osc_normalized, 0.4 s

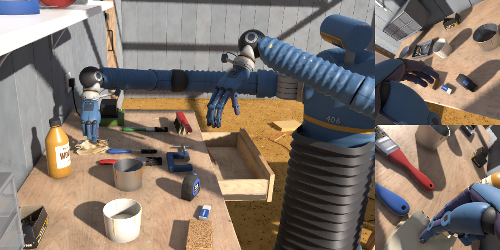R 872 -621 205, -8 -7 -99, 72 68 -11, 0, tips 16 28 144, 15 43 143, 6 36 76, -9 36 58. L 741 -139 386, 0 0 -100, -100 0 0, 116, tips 15 27 139, 23 -111 142, 6 -111 142, -10 -112 137. Camera 1622 431 742, -73 -59 -35, -64 77 3

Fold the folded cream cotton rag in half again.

[0.015, 0.009, -0.091, -0.016, 0.009, 0.001, 1.00, 0.000, 0.000, 0.000, 0.000, 0.000, 0.000, 0.000, 0.000, 0.000, 0.000, 0.000, 0.000, 0.000, 0.000, 0.000, 0.000, 0.000, 0.000, -1.00, 0.000, 0.000, 0.000, 0.000, 0.000, 0.000, 0.000, 0.000, 0.000, 0.000, 0.000, 0.000]
